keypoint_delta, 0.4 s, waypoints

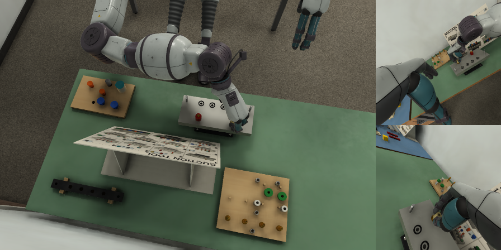R 132 867 350, 3 100 -3, 42 -4 -91, 6, tips 22 44 153, 34 71 155, 9 71 154. L 326 663 580, 0 100 0, 19 0 98, 119, tips 21 14 152, 30 -130 154, 6 -130 154. Base. Camera 1772, -3 93 36, 100 3 0

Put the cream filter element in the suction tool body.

R500502500502500494497500506t500505499i499496499m500498500 L500500500 B499500500
